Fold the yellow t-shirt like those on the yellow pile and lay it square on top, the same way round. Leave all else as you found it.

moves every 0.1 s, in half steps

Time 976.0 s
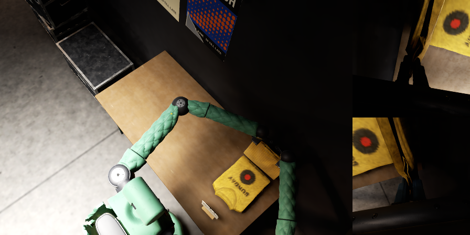C564 R657962393518597515573477564008e617921261 L622957432518597515427523436008e491894461

R524516527496500502500 L524514524498500503500
R521522525498500503500 L525520523
R518528517e498514544 L519524518497498500500
R509532505500500500500e498514529 L507530508
R498534496 L496536499500500500500
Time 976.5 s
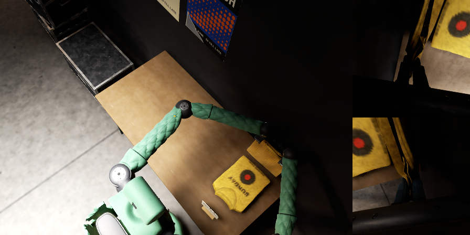C564 R662970397516598513574479564008e617923268 L628965436516598513426520435008e495900458

R485534490 L485534493
R477534484 L477532487501500498500e509524495
R471520479502500497500 L471522482502500497500
R465512477504500495500 L467512474504500495500
R465504477504498495500 L462504470504498495500
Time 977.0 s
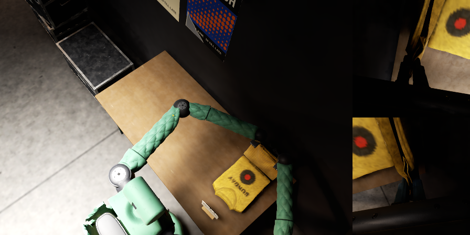C564 R656977392518597515574476564008e616927261 L622972431518597515427524436008e492902461

R464502474502498497500 L462504470502498497500
R466502473502500497500 L464504471502500497500
R466504473504500495500 L464506471502500497500e499506502
R466508473504500495500 L463508473504500495500
R467512471504500495500 L464510474504500495500
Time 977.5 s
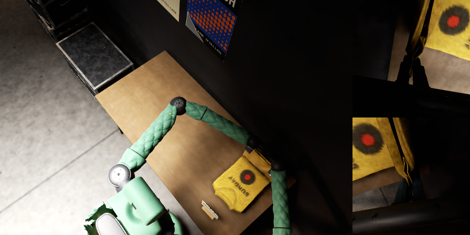C564 R647979385522596518572472563008e616929250 L613974423521596518428528437008e487901465

R467512474504500495500e496510479 L466512473504500495500
R469510475505500494500e496506476 L466514473505500494500
R469510475505500494500 L466514473505500494500
R467512474505500494500 L464516474505500494500
R466512475505500494500 L467514474505500494500
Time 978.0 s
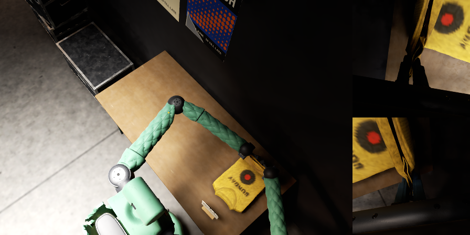C564 R639983378527594523571465561008e614930240 L605979416526594523429535439008e484901467

R467512474505498494500 L467516474505500494500
R469512475505498494500 L467518474505498494500
R470514476505500494500 L469520475505498494500e504512498
R469514478505500494500 L470520476505500494500
R469516478505500494500 L469520478505500494500
